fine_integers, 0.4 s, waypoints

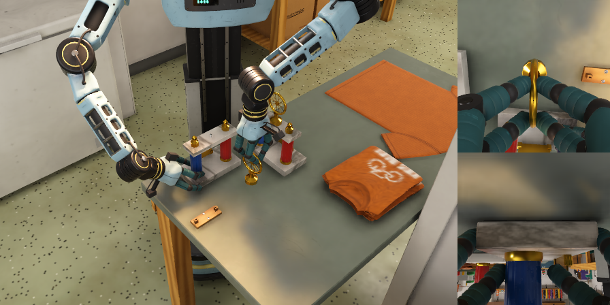R 352 -124 31, -41 67 -62, -85 -52 0, 89, tips 19 -50 130, 19 56 130, -19 21 130, -19 -32 132. L 444 38 164, 0 0 -100, 60 -80 0, 1, tips 19 8 130, 19 -9 131, -19 -9 131, -19 8 131. Base. Camera 1320 -154 985, -73 11 -67, 15 99 0
35180,-12411,3072,-21776,12180,10637,8947,1882,-4984,13044,1857,5583,13036,-1857,2073,12981,-1857,-3234,13154,44395,3844,16362,29822,9841,57,60,1860,827,13006,1857,-853,13065,-1857,-887,13052,-1857,801,13058,0,0,0

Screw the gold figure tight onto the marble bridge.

35072,-12489,3092,-21795,12143,10615,7588,1883,-4437,13155,1857,4104,13237,-1857,4263,13196,-1857,-4247,13180,43458,3142,21013,27796,14714,-46,0,1853,-898,12050,1857,1803,11381,-1857,1692,11452,-1857,-1748,11399,-19,-5,-1
